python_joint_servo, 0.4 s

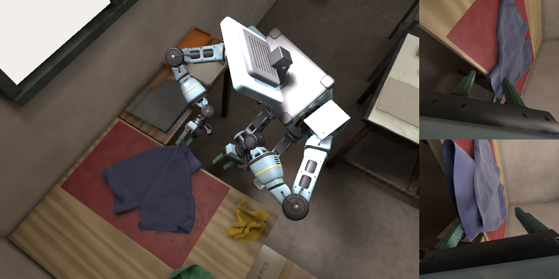R joints 108 44 -119 128 -18 -73 19, 522 -134 53, 92 23 -31, 30 7 95, 110. L joints 105 36 -90 141 -148 90 -25, 440 76 108, 67 -21 -71, 53 -53 66, 60. Torso joints 382. Base. Camera 755 440 1364, -25 -36 -90, -82 58 0
right.servo_j([1.882, 0.761, -2.080, 2.243, -0.313, -1.281, 0.326])
right.gripper.move(0.110)
left.servo_j([1.827, 0.634, -1.566, 2.457, -2.586, 1.571, -0.442])
left.gripper.move(0.060)
torso.move(0.382)
base.move(0.000, 0.000, 0.000)

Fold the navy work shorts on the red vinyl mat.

right.servo_j([1.881, 0.753, -2.106, 2.233, -0.335, -1.288, 0.349])
right.gripper.move(0.083)
left.servo_j([1.830, 0.633, -1.564, 2.459, -2.583, 1.574, -0.442])
torso.move(0.381)
